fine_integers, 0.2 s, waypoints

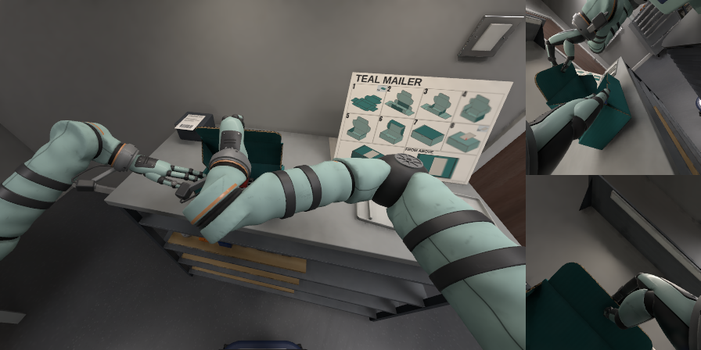R 544 56 1057, 84 -6 -54, 54 -4 84, 0, tips 12 36 102, 15 46 105, 4 45 106. L 507 231 910, 2 -20 -98, -10 98 -20, 25, tips 47 -87 62, 22 -120 81, 3 -128 86. Base. Head 0 31. Camera 210 2 1268, 70 0 -71, 0 -100 0
54382,5599,105685,16611,15436,8428,0,1232,3646,10233,1510,4596,10489,410,4519,10636,50675,23111,90986,-1603,31098,-3086,2451,4674,-8720,6218,2242,-12030,8099,311,-12831,8631,0,0,0,-12,5487

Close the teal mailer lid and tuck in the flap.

54586,5589,105334,16047,14882,9007,0,1572,5575,9262,1663,2875,9657,421,3406,10037,50675,23111,89786,-1606,31104,-3070,2502,4754,-8698,6183,2240,-12034,8093,319,-12844,8617,20,5,2,-33,5486
